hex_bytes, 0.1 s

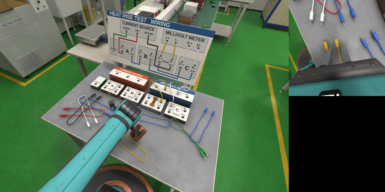R -129 633 336, -34 91 25, 60 0 80, 26. Camera 1484, 1 76 65, 100 -2 0

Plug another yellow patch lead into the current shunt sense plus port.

7FE7FC84B800800800C43
